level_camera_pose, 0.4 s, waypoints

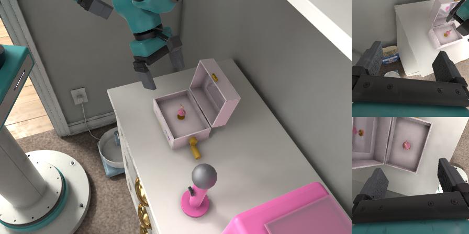R 6 521 512, 36 88 -32, -67 0 -74, 94. L -143 451 704, 86 50 -6, -7 0 -100, 94. Camera 694, 6 81 59, 100 -7 0
R502630378536588468433500426094 L464613426586550494493500400094

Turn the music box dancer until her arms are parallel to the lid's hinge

done
